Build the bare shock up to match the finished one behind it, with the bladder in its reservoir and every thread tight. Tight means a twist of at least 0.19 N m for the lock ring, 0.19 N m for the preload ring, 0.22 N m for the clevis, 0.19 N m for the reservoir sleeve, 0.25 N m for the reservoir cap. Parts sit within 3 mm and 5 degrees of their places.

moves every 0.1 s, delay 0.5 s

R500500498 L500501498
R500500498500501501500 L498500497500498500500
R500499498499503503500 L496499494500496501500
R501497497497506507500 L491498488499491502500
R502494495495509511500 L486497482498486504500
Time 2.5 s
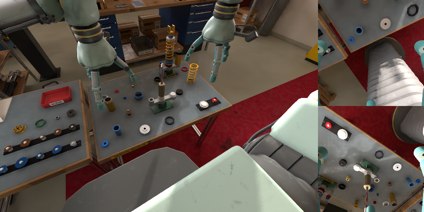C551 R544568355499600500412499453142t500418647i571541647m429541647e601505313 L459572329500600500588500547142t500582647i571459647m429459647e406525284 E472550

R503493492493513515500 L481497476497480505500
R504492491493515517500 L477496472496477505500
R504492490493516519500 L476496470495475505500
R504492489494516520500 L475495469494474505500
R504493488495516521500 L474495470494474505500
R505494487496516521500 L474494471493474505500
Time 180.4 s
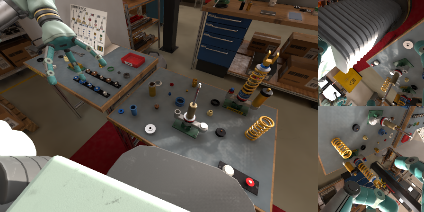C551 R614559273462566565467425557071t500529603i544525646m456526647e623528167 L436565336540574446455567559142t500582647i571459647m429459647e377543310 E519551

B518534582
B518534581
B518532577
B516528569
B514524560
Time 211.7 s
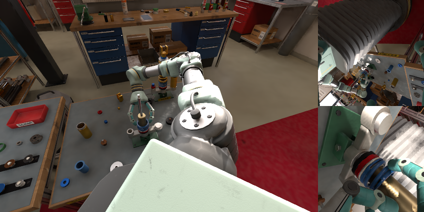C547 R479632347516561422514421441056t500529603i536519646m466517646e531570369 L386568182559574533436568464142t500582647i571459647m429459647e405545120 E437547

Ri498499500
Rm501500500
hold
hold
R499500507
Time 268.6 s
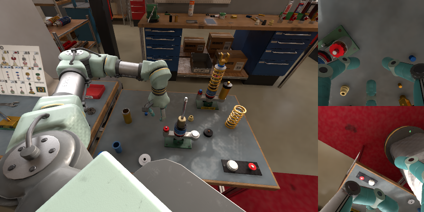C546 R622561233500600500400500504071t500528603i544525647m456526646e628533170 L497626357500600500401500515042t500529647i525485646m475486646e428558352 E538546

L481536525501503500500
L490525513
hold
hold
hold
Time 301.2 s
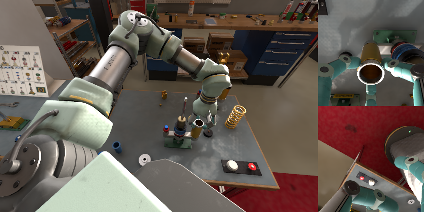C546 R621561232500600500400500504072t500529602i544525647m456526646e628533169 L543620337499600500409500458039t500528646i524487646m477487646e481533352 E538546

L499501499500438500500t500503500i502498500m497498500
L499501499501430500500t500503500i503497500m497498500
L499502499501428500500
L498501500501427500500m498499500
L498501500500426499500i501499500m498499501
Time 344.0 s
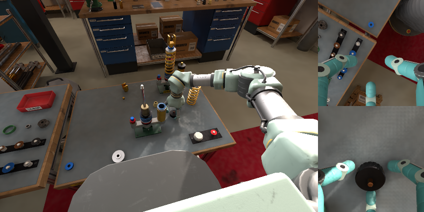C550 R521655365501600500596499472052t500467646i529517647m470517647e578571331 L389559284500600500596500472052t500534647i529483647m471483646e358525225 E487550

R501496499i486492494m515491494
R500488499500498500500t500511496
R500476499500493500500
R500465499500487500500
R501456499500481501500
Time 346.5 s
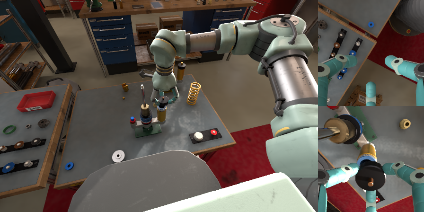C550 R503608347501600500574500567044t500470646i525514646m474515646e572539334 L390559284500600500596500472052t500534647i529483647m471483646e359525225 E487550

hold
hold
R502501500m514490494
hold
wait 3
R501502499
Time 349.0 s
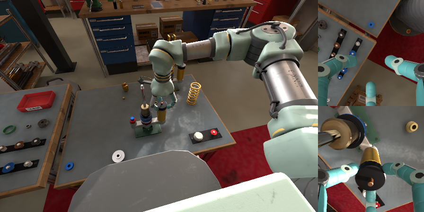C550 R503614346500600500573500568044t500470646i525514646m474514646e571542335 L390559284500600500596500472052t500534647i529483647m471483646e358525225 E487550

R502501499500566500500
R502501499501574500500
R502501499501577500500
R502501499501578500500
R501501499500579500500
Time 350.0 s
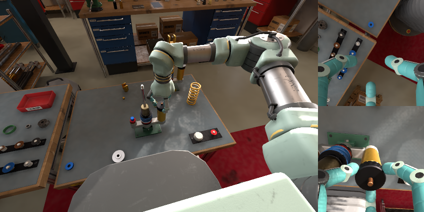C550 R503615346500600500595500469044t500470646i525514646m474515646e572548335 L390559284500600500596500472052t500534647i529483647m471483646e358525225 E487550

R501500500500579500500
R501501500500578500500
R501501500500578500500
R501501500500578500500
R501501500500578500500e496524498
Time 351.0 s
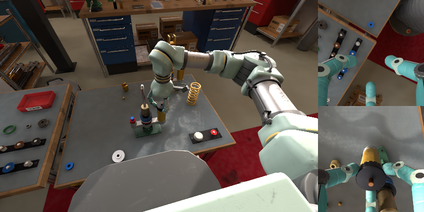C550 R503615346500600500427500432044t500471645i526515646m474515646e572562335 L390559284500600500596500472052t500534647i529483647m471483646e358525225 E487550

hold
Ri485493495
hold
hold
Rt500508497i489495496m509492496
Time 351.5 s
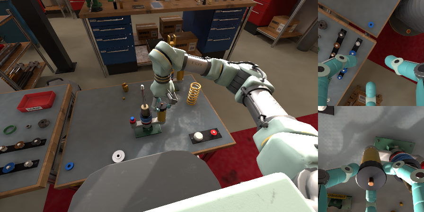C550 R503615346500600500402500522044t500470646i527514646m475515646e570572334 L390559284500600500596500472052t500534647i529483647m471483646e358525225 E487550

R502501500500495500500t500503499i496498499m503497499
R502501500500476500500t500499500i501500500m499500500
R502501500500455501500t500498500i502501500m498501500
R502501500500438501500t500497500i503501500m497502500
R502501499500430501500t500496500i503501500m497502500
R502500499500428501500t500498500
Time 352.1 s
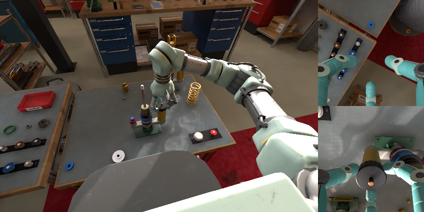C550 R503615346500600500403500525044t500470646i527514646m475515646e570572334 L390559284500600500596500472052t500534647i529483647m471483646e358525225 E487550

R501500499500427501500t500499500
R501500499500427501500t500499500i501501500m498501500
R501500499500427501500t500498500
R501500499500427501500t500498501
R501501499500427501500m499501501
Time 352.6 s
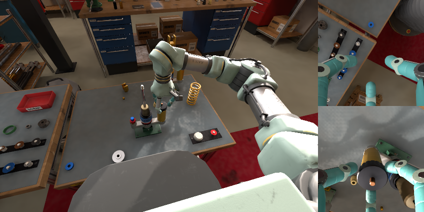C550 R503615347499600499404499472052t500467646i530517646m472517646e572567334 L390559284500600500596500472052t500534647i529483647m471483646e358525225 E487550

R501501499500427501500i500501500
R501501498501427501500
R501500498501427501500e497485501
R501500498500427501500
R502500499500427500500
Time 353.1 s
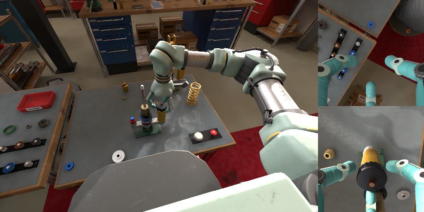C550 R503615346500600498478498402057t500464646i532518646m469518646e573557335 L390559284500600500596500472052t500534647i529483647m471483646e358525225 E487550

R502501500500427500500
R502501500500427501500
R501501499500427501500
R501500500500427501500
R501500499500427501500
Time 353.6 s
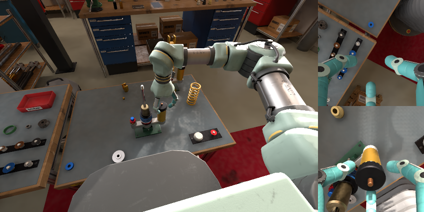C550 R503615346500600499568499427058t500463647i532518646m468519647e572552335 L390560284500600500596500472052t500534647i529483647m471483646e358525225 E487550

R501500500500427501500
R501500499500431501500
R501501499500449500500
R501500499500470500500
hold
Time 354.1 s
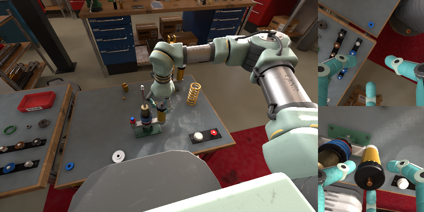C550 R503615346501600499599499515058t500463647i532519646m468519647e571545335 L390560284500600500596500472052t500534647i529483647m471483646e358525225 E487550

hold
hold
hold
R502501499500501500500t500504500i497498500m504497500
R502501499500505500500t500512500i490494500m511493500
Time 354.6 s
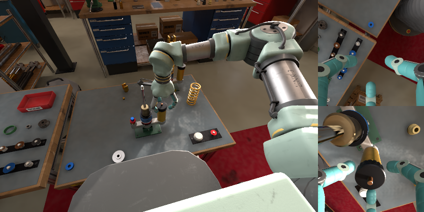C550 R503615346501600499565500576058t500463647i532519646m468519647e570542335 L390560284500600500596500472052t500534647i529483647m471483646e358525225 E487550

R502501499500523500500t500512500i490494500m511493500
R501501499501544500500t500501499i496497500m501499499
R502501500501561500500t500505497i495497497m505497497
R502501501501569500500t500511495i488494494m511493494
R502501500501572500500t500515495i485492493m516490493
R501500500501573500500i486493494m515491493
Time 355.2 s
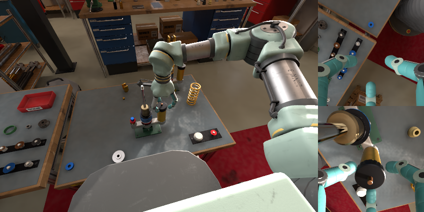C550 R503615346501600499564500577046t500468647i527516647m474515647e571542335 L390560284500600500596500472052t500534647i529483647m471483646e358525225 E487550

R501500500501574499500i487493495
R501500501501574499500
R502500501501574499500e499519501
R502500501501573500500
R502500501501573500500
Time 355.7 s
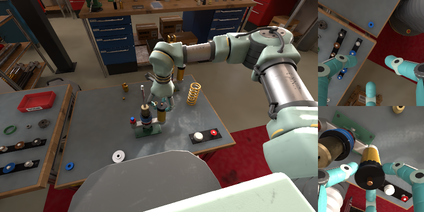C550 R503616346501600499600499508044t500469646i525514646m475514646e572546335 L390560284500600500596500472052t500534647i529483647m471483646e358525225 E487550

R502500501501573500500
R502500501501574499500
R502500501501574499500t500512495i488490494m516489493
R502500501501574499500
R502500500501573499500
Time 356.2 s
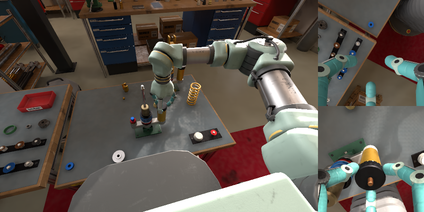C550 R503615346501600499570499428044t500470646i525515646m474515646e572552335 L390560284500600500596500472052t500534647i529483647m471483646e359525225 E487550

R502499500501573500500
R502499500501573500500
R502499500501574500500t500510497
R502499500500574499500
R502499500500574499500
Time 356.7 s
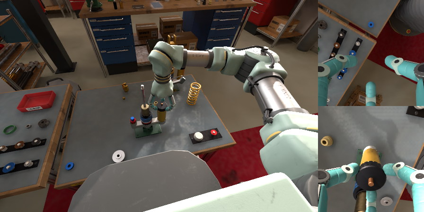C550 R503615346501600499470499404044t500471646i525516646m474516646e572560335 L390559284500600500596500472052t500534647i529483647m471483646e359525225 E487550

R502500500500570499500
R502500500501552499500
Rt500511496i485491494m513487494
R502499500500513500500
R502499500500504500500
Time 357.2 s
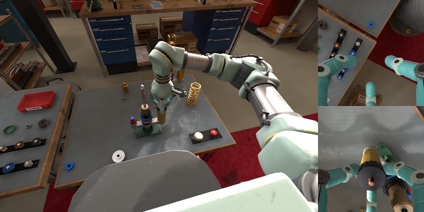C550 R503615346500600499408500461044t500471646i526516646m475516646e572566334 L390559284500600500596500472052t500534647i529483647m471483646e359525225 E487550

hold
hold
R502500499500499500500t500509497i488493496m510491496
R502501499500494500500t500503499i496498499m503497499
R502501499500476500500t500499500i501500500m499500500
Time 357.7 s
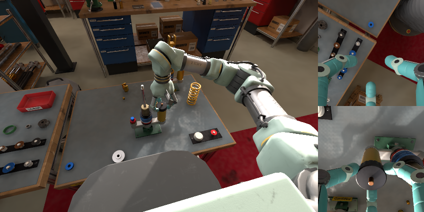C550 R503615346501600499403501525044t500470646i526515646m476516646e570571334 L390559284500600500596500472052t500534647i529483647m471483646e359525225 E487550

R502501500500455501500t500498500i502501500m498501500
R502501500500438501500t500497500i503501500m498501500
R502500499500430501500t500496500i503501500m497502500
R502500499500428501500t500496500i504501500m496502500
R502500498500427501500t500497500i503501500m496502500
R501500499499427501500t500498500i501501500m497501500e500482502
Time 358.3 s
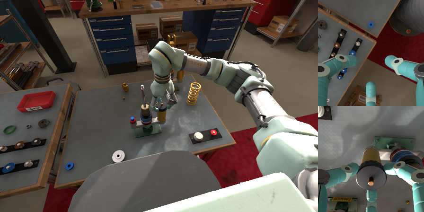C550 R503615346501600499401501515047t500469646i527517646m474516646e571569334 L390559284500600500596500472052t500534647i529483647m471483646e358525225 E487550

R501501499499427501500
R501501499499427501500
R501500499500427501500
R501500499500427501500
R501500499500427501500
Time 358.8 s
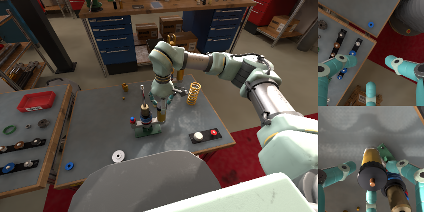C550 R503615346500600499421500438056t500464646i532518646m470518646e572563335 L390559284500600500596500472052t500534647i529483647m471483646e358525225 E487550

R501500499500427501500
R501500499499427501500
R501500499499427501500
R501501500499427501500
R501501499500427501500
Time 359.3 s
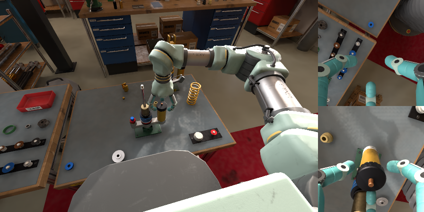C550 R503615346500600498516498401058t500463646i532519646m468519646e572554335 L390559284500600500596500472052t500534647i529483647m471483646e358525225 E487550

R501501499500427501500
R501500499500427501500
R501500499499427501500
R501501499499427501500
R501501499499431501500
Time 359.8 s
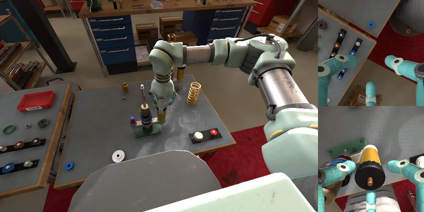C550 R503615346501600498591498458058t500463646i532519646m468519646e571548335 L390559284500600500596500472052t500534647i529483647m471483646e358525225 E487550

R501501499499449501500
R501501499500470501500
hold
hold
R502501500500499500500
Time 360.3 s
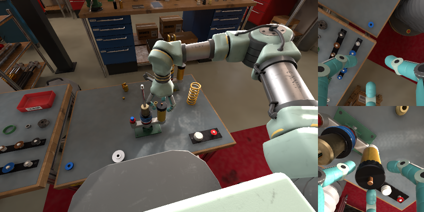C550 R503615346502600499586499551058t500463646i532519646m468519646e570542335 L390559284500600500596500472052t500534647i529483647m471483646e358525225 E487550

hold
hold
R501500499
hold
hold
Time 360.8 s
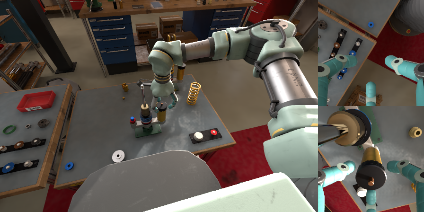C550 R503615346501600499563500578058t500463646i532519646m468519646e570541335 L390559284500600500596500472052t500534647i529483647m471483646e358525225 E487550

hold
R501500498
hold
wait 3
R501501500500501500500t500508500i493496500m507496500
R501501500500505500500t500511500i490494500m510494500
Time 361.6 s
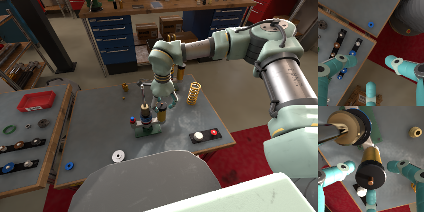C550 R503615346501600499563500578058t500463646i532519646m468519646e570541335 L390559284500600500596500472052t500534647i529483647m471483646e358525225 E487550

R501500499500523500500t500511500i490494500m510494500
R501500499501544500500t500501499i498499499m501499499
R502501499501561499500t500506497i492495496m507495496
R502501499501569499500t500511495i486491493m513492493e503515501
R502501499501572499500t500513495i484491493m514491493
R501500499501573499500m513492495
R502500500501574499500
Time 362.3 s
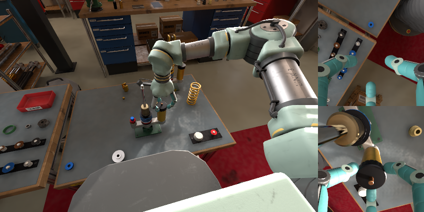C550 R503614346501600498571500571045t500470647i527516648m474516647e570541335 L390559284500600500596500472052t500534647i529483647m471483646e358525225 E487550

R502500500501574499500
R502500500501573499500
R502500500501573499500
R502500500501573499500
R502500500500574499500
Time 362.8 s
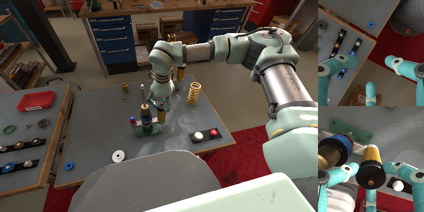C550 R503615346501600499599499488044t500470646i526515646m475515646e572547335 L390559283500600500596500472052t500534647i529483647m471483646e359525225 E487550

R502500500500574498500
R502500500500574498500
R502500499501573498500
R502500499501573499500t500511496m515492494e498521499
R502499499501573499500
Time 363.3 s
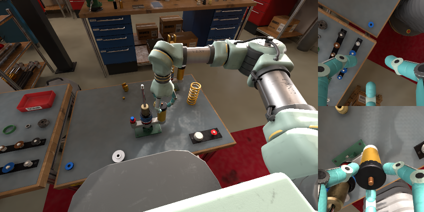C550 R503615346501600498555498416044t500470646i526515646m474515646e572552335 L390559284500600500596500472052t500534647i529483647m471483646e359525225 E487550

R502499499500573499500
R501500499500573499500
R501500499500573498500
R501500499501573498500
R502500499501570498500
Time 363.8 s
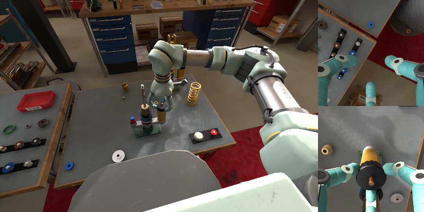C550 R503615346501600498453499412044t500471646i525516646m474515646e572561335 L390559283500600500596500472052t500534647i529483647m471483646e359525225 E487550

R502500499501552499500
R502500499500531500500
hold
hold
Rm513490494
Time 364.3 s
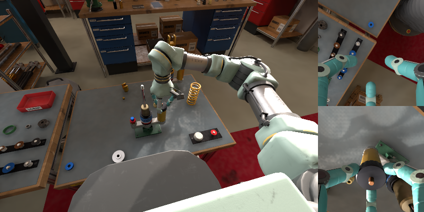C550 R503615346501600498401501489044t500471646i526515646m475515646e570569334 L390559283500600500596500472052t500534647i529483647m471483646e358525225 E487550

hold
R501500499t500508497i488493495m510493496
R501500499500499500500t500503499i496498499m504498499
R501500499500494500500t500499500i501500500m500501500
R501500499500476500500t500498500i502501500m498501500
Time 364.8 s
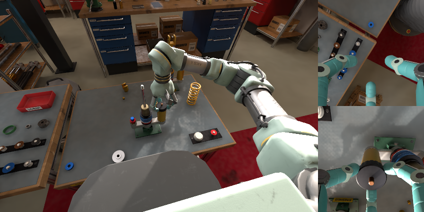C550 R503615346500600499403501526044t500471646i526515646m475516646e570571334 L390559283500600500596500472052t500534647i529483647m471483646e358525225 E487550

R501500499500456501500t500497500i503501500m497502500
R501501499500439501500t500496500i503502500m497502500
R501501499499431501500t500497500
R502501499499428501500t500498500i502501500m497501500
R502501500499427501500t500498500
R502501500499427502500
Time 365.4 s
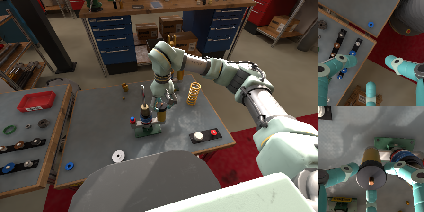C550 R503615346501600499401501515048t500469646i528517646m473516646e570569334 L390559283500600500596500472052t500534647i529483647m471483646e358525225 E487550

R502500499499427502500m499500500
R502500499499427502500t500499501
R502500499500427502500
R501501499500427502500e499484501
R501501499500427502500
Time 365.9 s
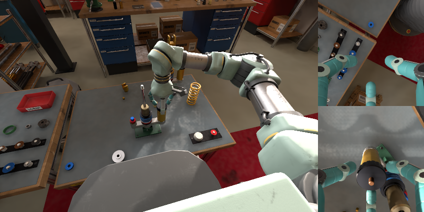C550 R503615346501600498421499438056t500465646i531518646m470518646e571563335 L390559284500600500596500472052t500534647i529483647m471483646e358525225 E487550

R501501499500427501500
R501500499500427501500
R501500499499427501500
R501501499499427501500
R501501499499427502500
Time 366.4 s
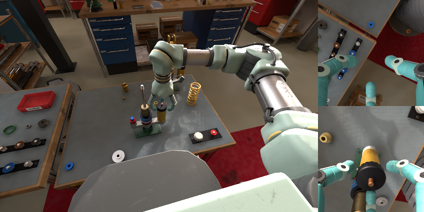C550 R503615346500600498517498401057t500463647i532518647m469518646e572554335 L390559284500600500596500472052t500534647i529483647m471483646e358525225 E487550

R501501499499427502500
R501501499499427502500
R501500499499427501500
R501500499500427501500
R501500499500431502500
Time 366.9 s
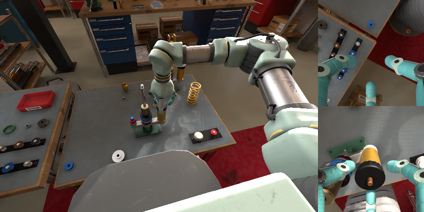C550 R503615346501600498591498458057t500463647i532518647m469518646e571547335 L390559284500600500596500472052t500534647i529483647m471483646e358525225 E487550

R501500499500449502500
R501500499499470501500
hold
R501501500500496500500
hold
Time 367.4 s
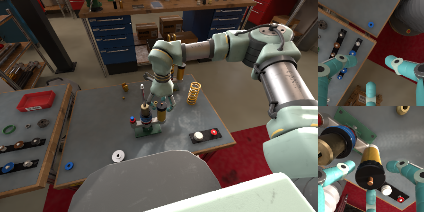C550 R503615346502600498586500551057t500463647i532518647m469518646e570542335 L390559284500600500596500472052t500534647i529483647m471483646e358525225 E487550

hold
R502501499500501500500t500505500i497498500m503498501
R502500499500506500500t500513500i490494500m509494501
R502500499500524499500t500513500i490494500m510494500
R501500499501544499500t500503499i498499499m502499499
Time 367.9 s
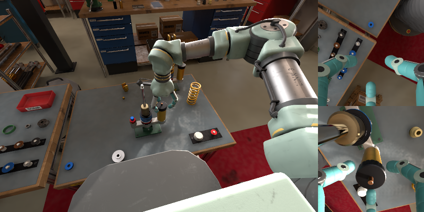C550 R503615346501600498562501578057t500463647i532518647m469518646e570540335 L390559284500600500596500472052t500534647i529483647m471483646e358525225 E487550

R501501500501561499500t500505497i494497497m504497497
R501501501501570499500t500510495i487493494m511493494
R501501500501573499500t500513494i484491493m515491493e502515501
R501500500501574498500t500513495i485492494
R501500500501574498500m514492494
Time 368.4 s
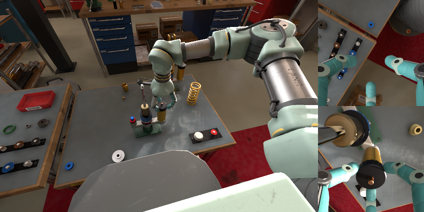C550 R503614346501600498571501571045t500470648i527515648m474515648e570541335 L390559284500600500596500472052t500534647i529483647m471483646e359525225 E487550

R501499500501574498500
R501499499501574498500i486492494
R501499499501574498500
R501500500501574498500
R501500500501574498500e500518500 Le500498502
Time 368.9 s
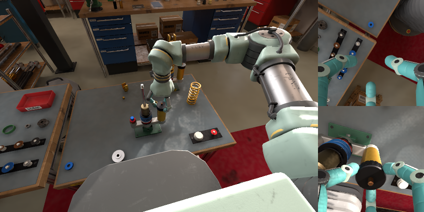C550 R503614346501600498599498487044t500470646i526515646m474515646e571545335 L390558284500600500596500472052t500534647i529483647m471483646e359524225 E487550

R502500500501574498500
R502500499501574498500
R502500499501574498500
R501500499501574498500
R501500498500574498500
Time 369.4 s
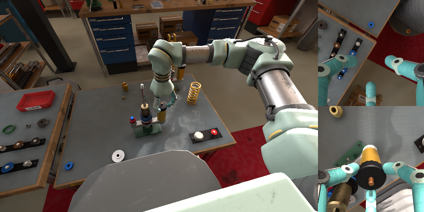C550 R503614346501600497544497410044t500470646i526515646m474515646e571551335 L390558284500600500596500472052t500534647i529483647m471483646e359524225 E487550

R501500498500573499500
R502500498500573499500
R502500498501573498500
R502499499501574498500
R501499499500571498500t500511497i485492494m513490495
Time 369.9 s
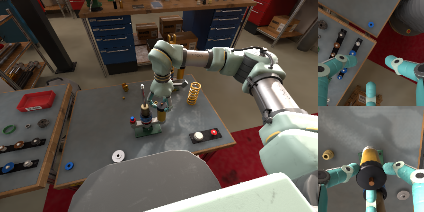C550 R503615346501600497442498419044t500471646i526515646m475515646e572560335 L390559284500600500596500472052t500534647i529483647m471483646e359525225 E487550

R501499499500552499500
R502499499500531499500
hold
hold
hold
